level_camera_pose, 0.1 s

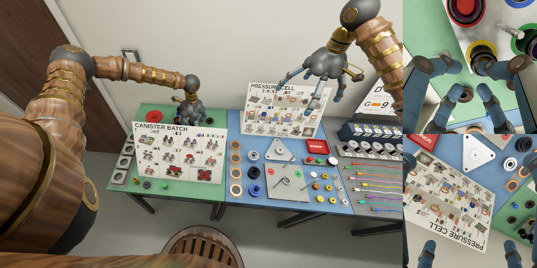R 424 484 538, 0 100 0, -95 0 31, 195, tips 0 -110 179, 109 0 179, 0 109 179, -109 0 179. L -48 788 620, -1 100 0, -32 -1 95, 39, tips 0 29 178, 29 0 178, 0 -30 178, -29 0 179. Base. Camera 1720, 0 82 57, 100 0 0
R606621385500600500405500531195t500500500i500500500m500500500r500500500 L488697405499600500468499595039t500500500i500500500m500500500r500500500 B500500500

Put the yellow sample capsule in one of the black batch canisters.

L488697405499600500468500595040t500502501i499500500
